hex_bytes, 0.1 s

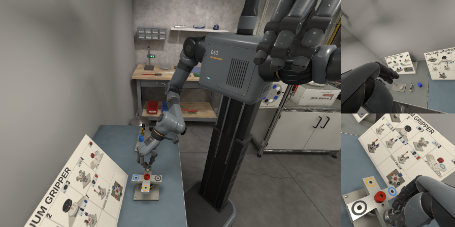R -79 589 528, 1 100 -1, -88 1 -48, 9, tips 16 32 124, 25 59 124, 6 56 124, -14 42 56. L 179 40 265, 0 100 0, 74 0 67, 96, tips 17 13 122, 29 -106 123, 6 -107 125, -18 -107 121. Base. Camera 700, 2 51 86, 100 -4 0

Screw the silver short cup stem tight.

7FE7FF7F880C7F69F3FFF7DD79782780082481980080C80E800800800800800800800800800000800800800800800800800800800800800800800800800
